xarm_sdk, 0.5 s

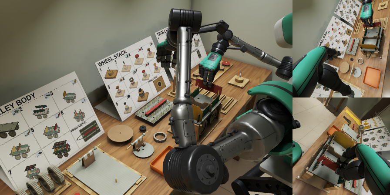R 469 -51 178, -2 10 -99, -25 96 10, 0, tips 15 39 125, 24 54 126, 6 54 126, -10 41 59, -21 40 53. L 321 310 414, 0 0 -100, -87 50 0, 96, tips 15 12 123, 21 -106 124, 4 -106 125, -13 -107 122, -28 -104 102. Base. Camera -204 829 812, 66 -51 -55, -61 -79 1
right.set_servo_cartesian([468.7, -50.7, 177.6, 174.3, 0.5, -165.5])
right.set_gripper_position(1)
right.move_thumb(14.6, 38.8, 125.0)
right.move_index(23.6, 53.9, 125.6)
right.move_middle(5.9, 54.0, 125.5)
right.move_ring(-9.7, 41.3, 58.6)
right.move_little(-20.9, 39.6, 53.3)
left.set_servo_cartesian([320.7, 310.4, 413.7, 180.0, 0.0, -120.0])
left.set_gripper_position(850)
left.move_thumb(15.1, 12.0, 123.1)
left.move_index(21.1, -105.7, 124.2)
left.move_middle(4.0, -106.2, 125.3)
left.move_ring(-12.5, -106.9, 121.6)
left.move_little(-28.1, -104.4, 102.2)
base.move(0.0, 0.0, 0.0)

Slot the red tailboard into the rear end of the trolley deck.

right.set_servo_cartesian([467.9, -51.7, 166.8, 175.4, 0.7, -165.0])
right.set_gripper_position(0)
right.move_thumb(14.9, 46.6, 122.8)
right.move_index(22.8, 50.1, 124.3)
right.move_middle(5.6, 51.4, 124.1)
right.move_ring(-9.9, 40.8, 58.9)
right.move_little(-20.3, 39.5, 53.3)
left.set_servo_cartesian([320.6, 310.4, 413.7, 180.0, 0.0, -120.0])
base.move(0.2, 0.1, 0.0)
